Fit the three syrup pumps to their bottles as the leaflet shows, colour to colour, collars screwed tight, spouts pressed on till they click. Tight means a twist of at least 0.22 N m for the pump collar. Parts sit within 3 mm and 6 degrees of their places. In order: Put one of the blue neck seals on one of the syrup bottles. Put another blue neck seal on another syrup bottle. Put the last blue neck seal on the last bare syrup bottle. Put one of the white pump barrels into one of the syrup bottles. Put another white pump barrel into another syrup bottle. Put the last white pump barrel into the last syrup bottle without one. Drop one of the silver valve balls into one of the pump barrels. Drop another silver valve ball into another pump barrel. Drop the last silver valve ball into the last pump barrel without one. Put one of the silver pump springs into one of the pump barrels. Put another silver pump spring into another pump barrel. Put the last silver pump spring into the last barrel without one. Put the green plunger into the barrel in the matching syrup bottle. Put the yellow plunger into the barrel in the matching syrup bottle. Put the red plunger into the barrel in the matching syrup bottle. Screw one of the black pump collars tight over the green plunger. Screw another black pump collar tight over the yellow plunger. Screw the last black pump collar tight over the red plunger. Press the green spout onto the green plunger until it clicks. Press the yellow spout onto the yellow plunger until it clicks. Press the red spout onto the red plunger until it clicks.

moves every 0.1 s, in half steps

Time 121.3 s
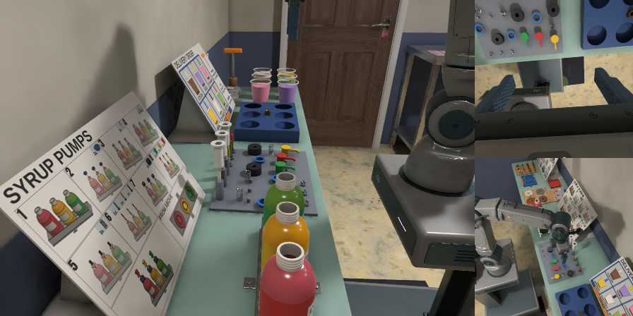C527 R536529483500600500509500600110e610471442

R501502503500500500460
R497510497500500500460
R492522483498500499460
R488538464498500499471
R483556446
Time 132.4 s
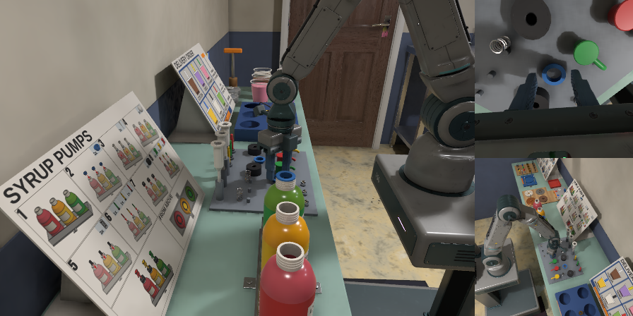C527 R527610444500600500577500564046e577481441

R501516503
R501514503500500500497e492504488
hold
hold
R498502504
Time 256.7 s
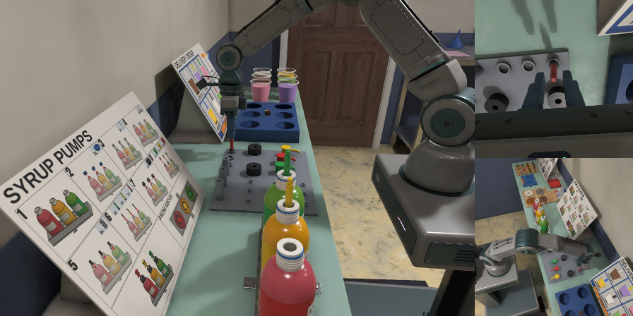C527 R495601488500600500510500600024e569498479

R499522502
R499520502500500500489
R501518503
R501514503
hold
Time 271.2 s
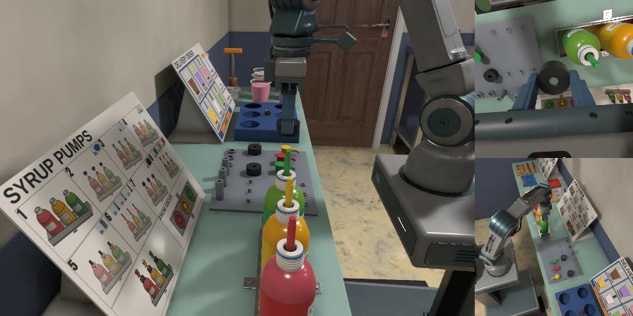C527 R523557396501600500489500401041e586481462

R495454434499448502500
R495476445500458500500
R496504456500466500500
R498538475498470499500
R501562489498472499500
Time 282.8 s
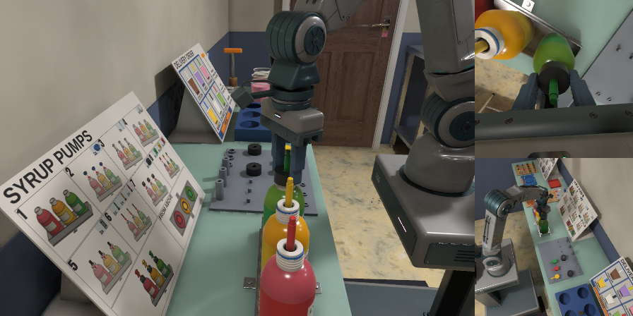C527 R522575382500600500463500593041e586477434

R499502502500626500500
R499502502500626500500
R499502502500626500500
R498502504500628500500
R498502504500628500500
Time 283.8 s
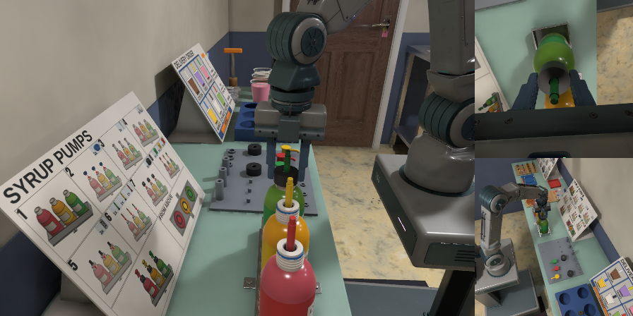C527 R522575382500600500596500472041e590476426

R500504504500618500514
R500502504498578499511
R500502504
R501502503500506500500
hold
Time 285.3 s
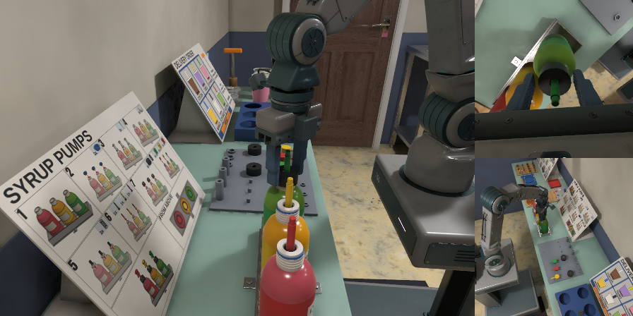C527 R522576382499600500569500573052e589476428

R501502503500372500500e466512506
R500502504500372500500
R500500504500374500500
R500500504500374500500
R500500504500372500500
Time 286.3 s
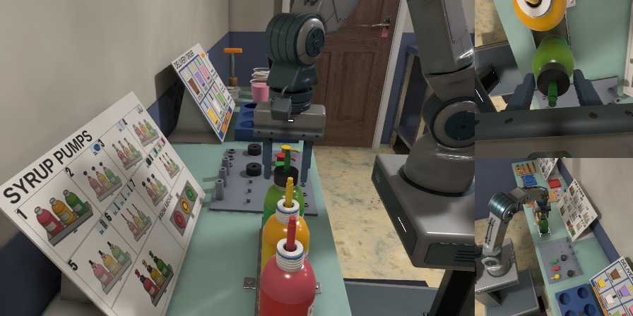C527 R522576382500600500402500520052e582478439

R502500505499372502500
R501500503499372502500
R502500505500374500500e445532523
R499502506500374500500
R500502504498374499500
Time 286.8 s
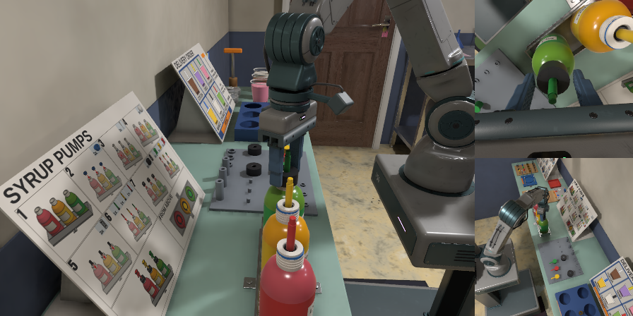C527 R522576382500600501440500420052e575483449

R503502503498372499500
R501502503497374501500
R500502504497382501460
R500500504500424500460
R500502504500468500460
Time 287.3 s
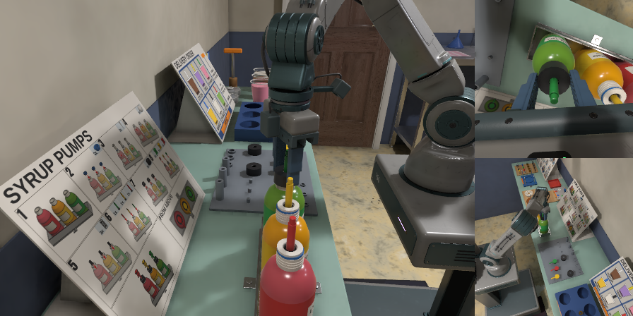C527 R522576382500600500536500407042e566491459

R500502504500494500490
R500502504500502500490
R500502504500502500490
hold
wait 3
R500502504500546500500
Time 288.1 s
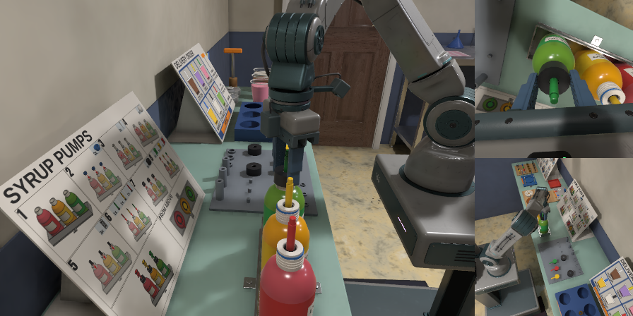C527 R522576382500600500536500407042e566491459

R500502504500594500500
R500502504500618500500e515474434
R500502504500620500500
R501502503501620498500
R501502503501618498500
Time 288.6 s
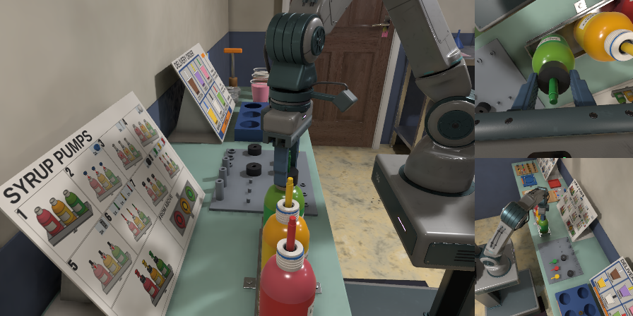C527 R522576382500600500446500416042e575483450

R501502503501618498500
R501502503501618498500
R499502502501620498500
R499502502501620498500
R499502502501618498500
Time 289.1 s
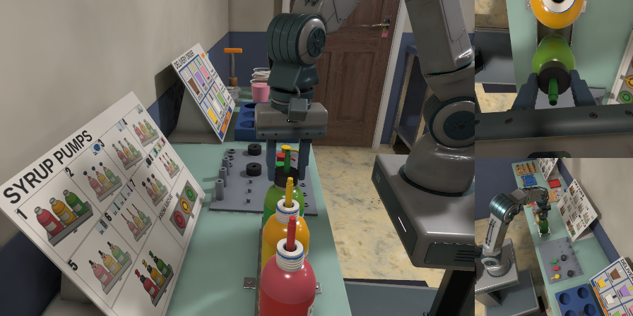C527 R522576382500600500400500505042e582478439

R499502502501618498500e488504464
R499504502499618497500
R497504501498618499500
R497504501498618499500
R497504501498620499500
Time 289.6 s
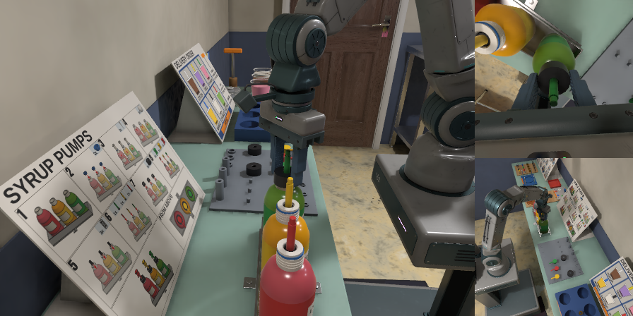C527 R522576382500600500455500589042e586477433

R497504503498620499500
R497504503498618499500
R497504503498618499500
R497504503498620499500
R497504503500620500500
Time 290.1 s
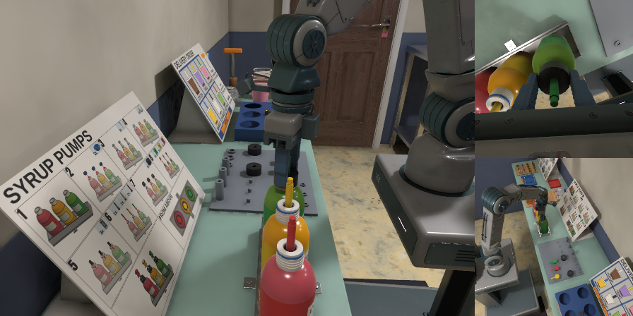C527 R522576382500600500555500583042e588476429

R498504504500618500500
R498504504500618500500e484508477
R498504504500618500500
R497504505500610500500
R497504505500600500500
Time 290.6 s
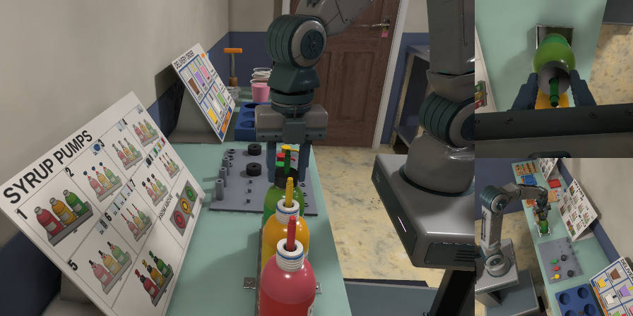C527 R522576382500600500600500496042e589476426

R497504505500588500500
R498504504500578500500
R500504504500566500500
R500504504500554500500
R500504504500544500500
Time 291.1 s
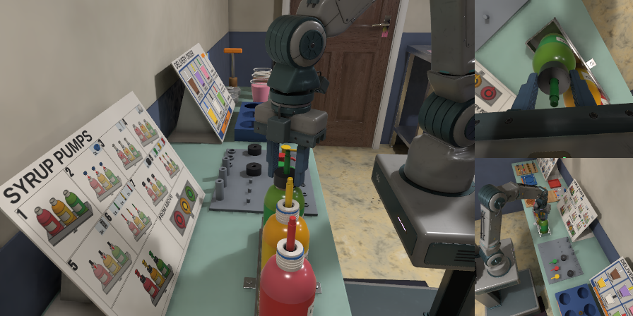C527 R522576382500600500577500437043e590476424

R498504504500538500500
R498502504500524500500
hold
hold
R500502504500502500514
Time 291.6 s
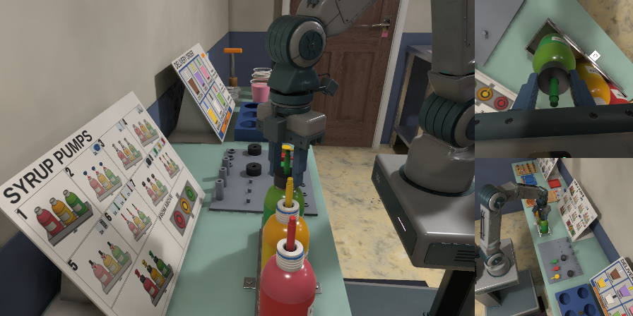C527 R522576382500600500565500424041e591476423

R500502504500502500511
hold
hold
R499500502
R499484502
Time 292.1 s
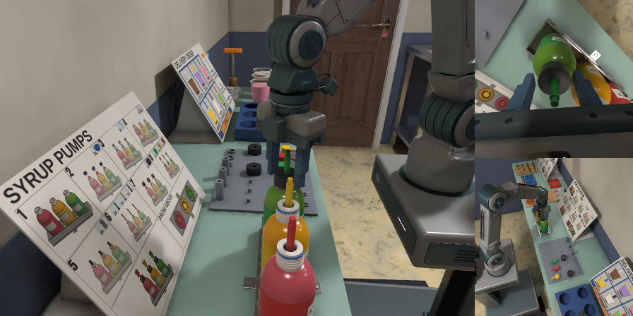C527 R522576382500600500565500424052e591476423

R500466504
R500442504500496500500
R499430506500490500500
R496438518498476499500
R496460533498460499503
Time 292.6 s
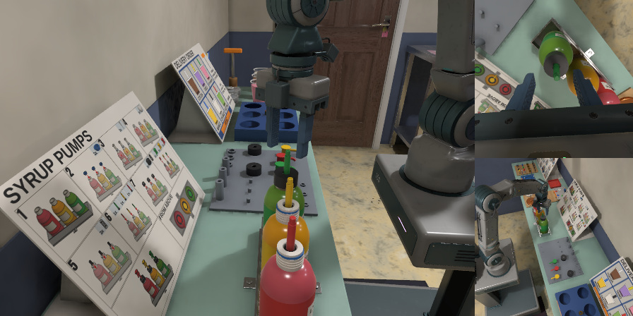C527 R521562384500600500573500432052e596474426

R493490552500444500500
R491516562500434500500
R490530570501432498500
R489534572501430498500
R491534573500430500500
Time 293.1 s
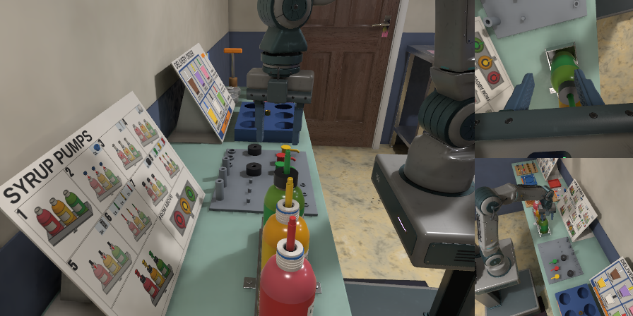C527 R519566399500600500599500483055e597473430

R491534571500430500500
R489532572500430500500
R490534570500430500500
R489534572499430502500
R491534571500430500500
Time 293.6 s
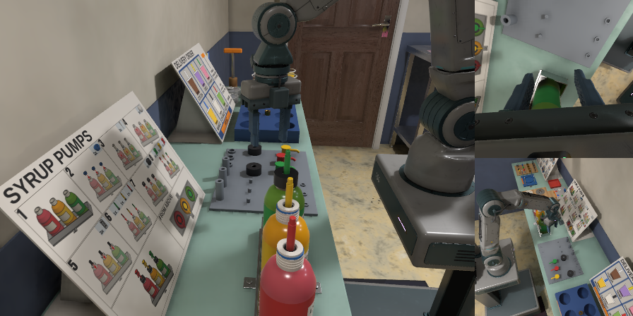C527 R517574417500600500590500543055e594474434

R491532571500430500500
R491534571500428500500
R491532571500428500500
R490532570502430501500
R490534570502430501500
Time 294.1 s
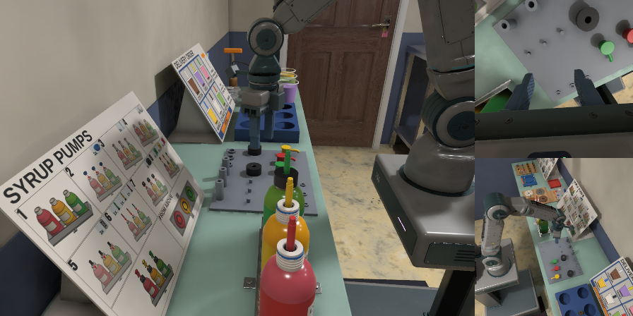C527 R514582434500600500548500588055e589476440

R490534570500430500500
R490534570500430500500
R490536570500430500500e475514530
R492542565500430500500
R493550558500430500500
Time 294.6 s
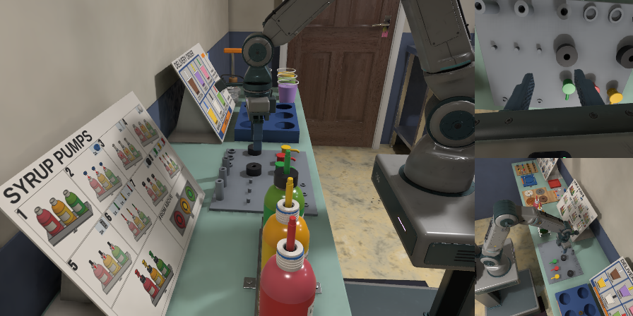C527 R512590449501600500494500600055e582479450

R493560543499430502500
R497566530500432500500
R499562517500446500500
R499548506500464500500
R501526503500482500500
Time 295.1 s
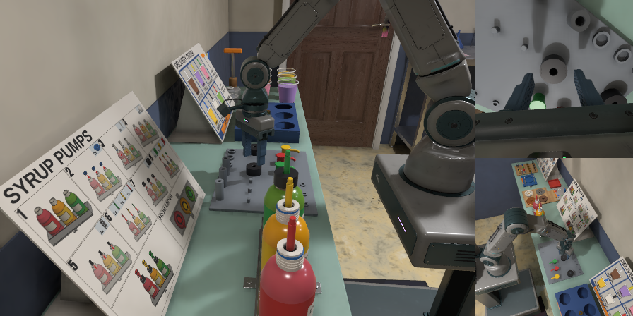C527 R511605456501600500445501583055e574486459

R501510503
hold
hold
R501510503
R501518503
R501522503500500500500
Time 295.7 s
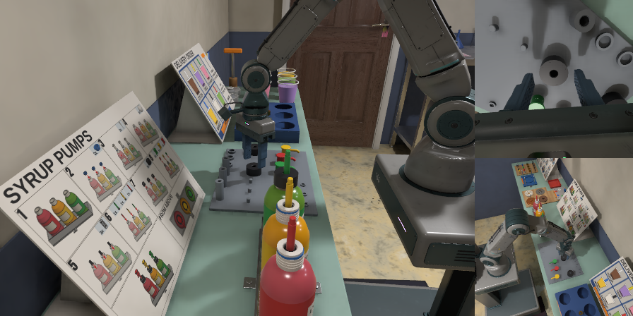C527 R511606456501600500444500583055e573487459

R499520502
R500520500
R502520501
R501518503
R500514504
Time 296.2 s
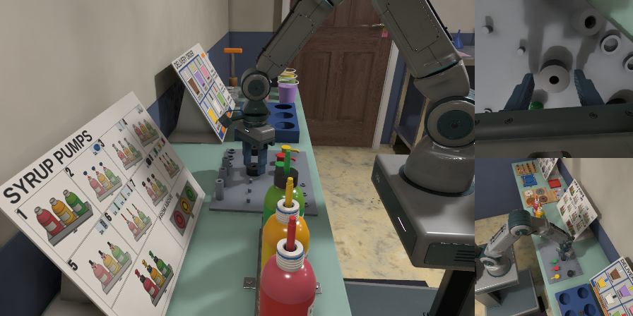C527 R512611456500600500444500583055e570488460

R499510502
hold
hold
R500502504500500500460
R500502504500500500460
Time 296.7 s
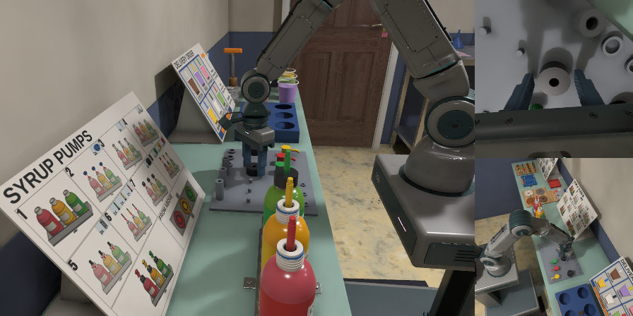C527 R511612456500600500444500583044e570489460

R501502503500500500460
R499502502500500500490
R499502502500500500490
R499502502500500500490
R501502503
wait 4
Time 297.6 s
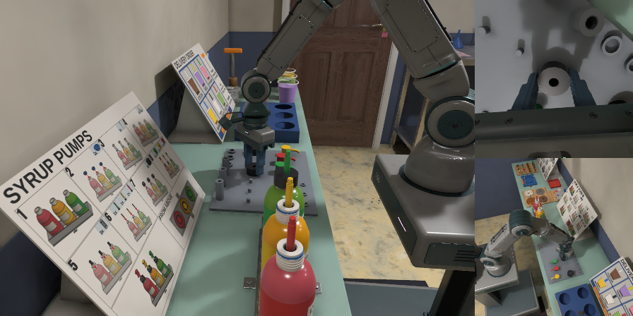C527 R511612456500600500444500583042e570489460

R499484502500496500500
R499464502500490500500
R501436498500472500500
R502418492498450499500
R501406483498436499500
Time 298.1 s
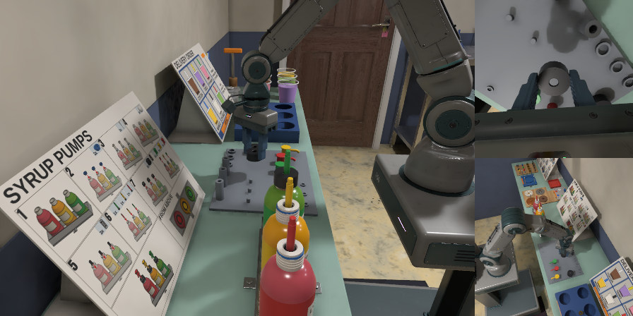C527 R512601455500600500429500570042e577484459

R502404472498432499500
R503408460500430500500
R505414447500430500500
R506424434500430500500
R507434424498430499500
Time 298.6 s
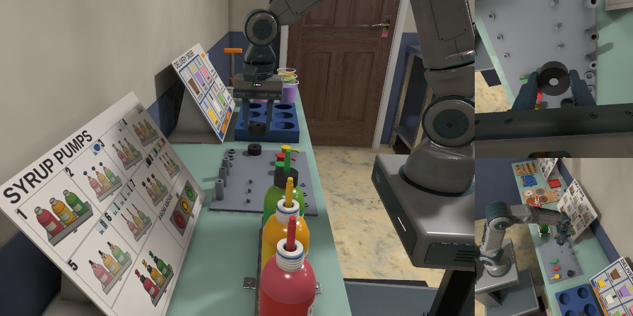C527 R513576441500600501401500510042e589477452

R508446416498430499500
R508454411498430499500
R510462408500430500500
R509466405500430500500
R510468403497430501500
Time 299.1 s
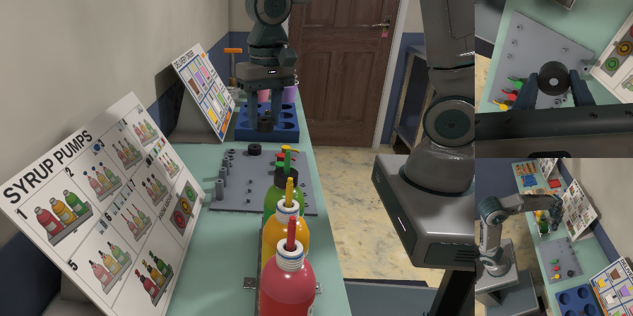C527 R515565417500600501413500450042e593475446

R510470403497430501500
R511470404498430499500
R511468404500430500500
R509468405500432500500e445520490
R511470406498432499500
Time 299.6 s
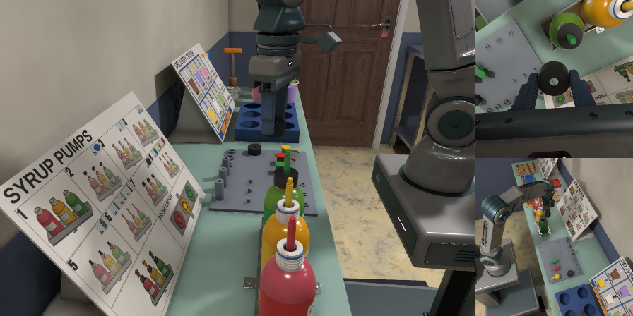C527 R517556391500600501458501409042e590476443

R510470408498430499500
R511470406498430499500
R511470404499432502500
R510476408498434499500
R509494423498440499500
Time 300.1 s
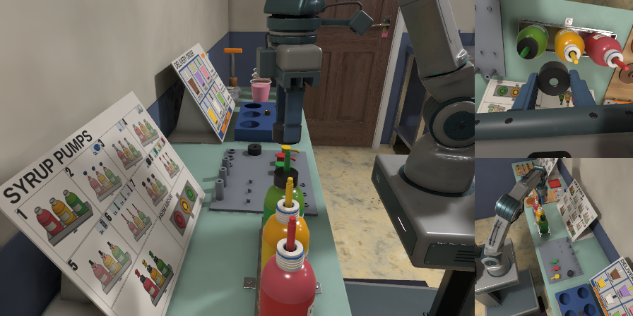C527 R519549366501600500518500402042e577481440

R506520439498448499500
R504550462499456502500
R504568482499462502500
R502566496498476499500
R501548503
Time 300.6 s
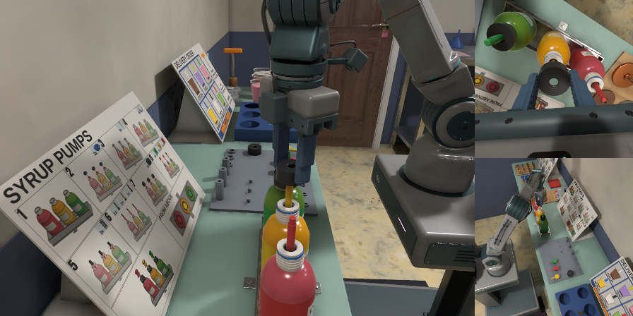C527 R520562358501600500548500412042e567487437

R500526504
hold
R502502505
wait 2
R500504504
R500510504
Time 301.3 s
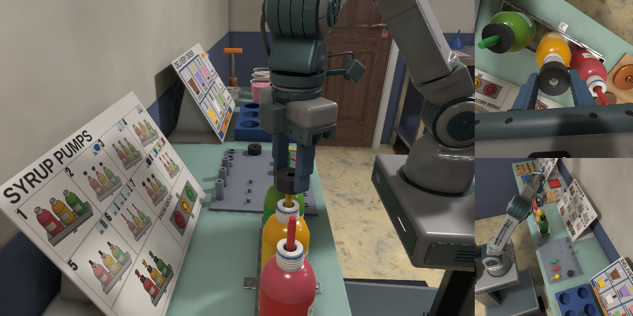C527 R520564358501600500548500412042e566488437

R500512504
R500512504
R500512504499500502500
R500512504
R500512504
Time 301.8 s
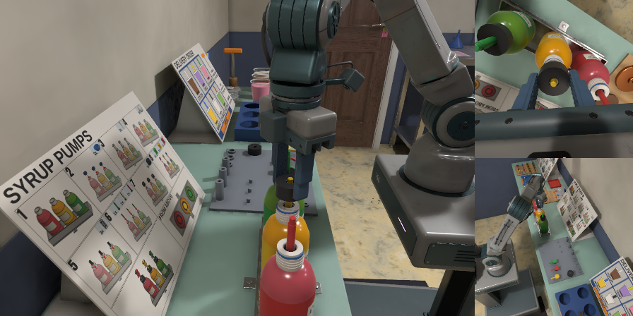C527 R520567358500600500548500412042e565488437

R500512504
R500514504
R500512504
R500512504
R500512504
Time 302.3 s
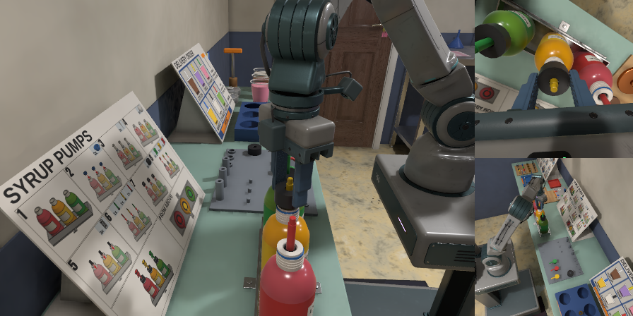C527 R520570358500600500548500412042e564489437

R501512503
R501512503
R500512504
R500512504
R500512504
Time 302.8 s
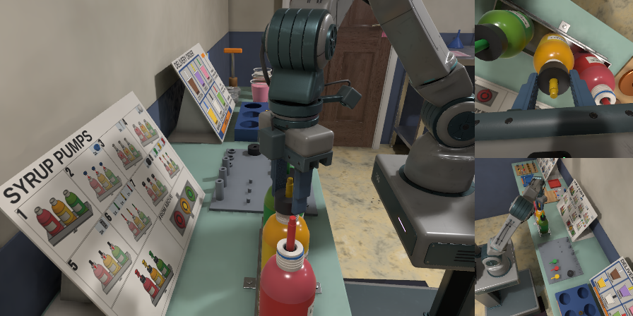C527 R520573358500600500548500412042e563490437

R500512504
R500508504
hold
hold
R500504504500550500500
R500504504500598500500
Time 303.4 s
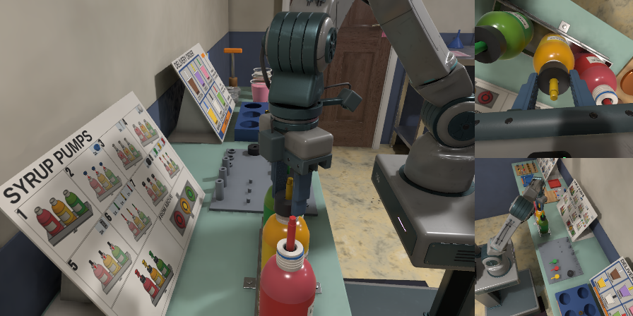C527 R520574358500600500538500407041e563489436

R501504503500624500500
R501504503499628497500
R501504503499628497500
R501504503500628500500
R501504503500628500500
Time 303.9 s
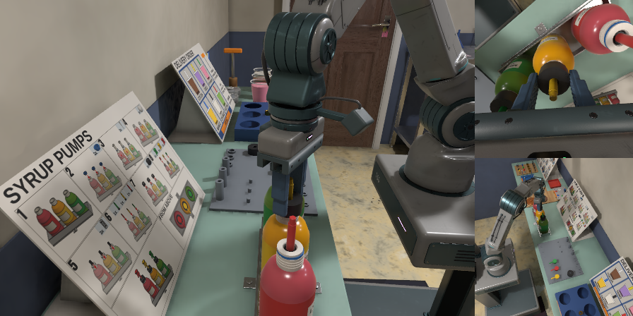C527 R520574358500600500435500424041e572484428

R501504503501628498500
R501504503501628498500
R502504501501628498500
R502504501501628498500
R500504500499626497500
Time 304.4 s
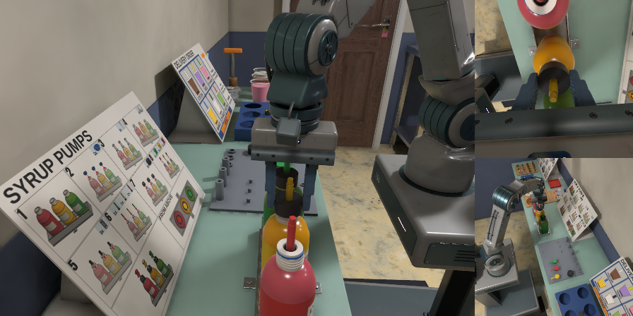C527 R520574358500600500401500515041e577482422

R500504500498626499500
R499504502498628499500
R499504502498628499500
R499504502498628499500
R499504502498628499500
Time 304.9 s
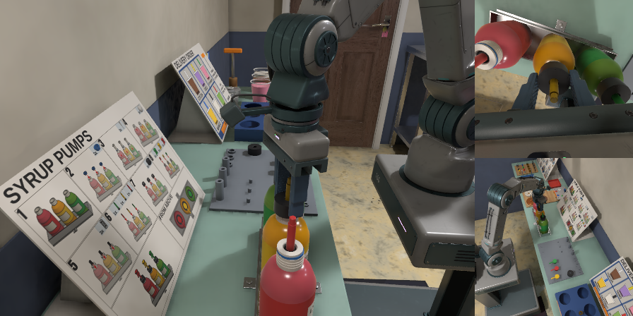C527 R520574358500600500481500598041e581481416

R499504502500628500500e491514463
R499504502500628500500
R499504502498626499500
R499504502498626499500
R499504502500628500500
